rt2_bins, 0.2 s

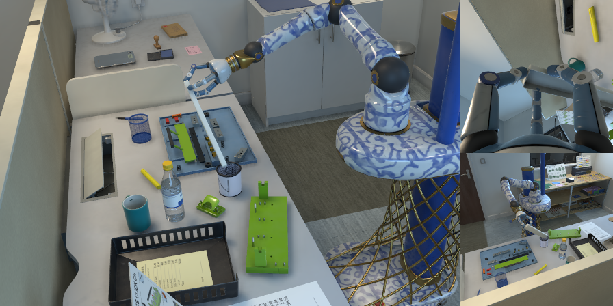R 646 -287 334, 95 11 -31, -29 74 -61, 41, tips 0 -25 145, 25 14 146, -28 17 146. Base. Camera 826 1358 1106, -15 -83 -54, -97 22 -6

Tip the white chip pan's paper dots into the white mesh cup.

0 108 127 131 131 108 128 207 128 128 128 128 128 128 128 128 128 128 128 128
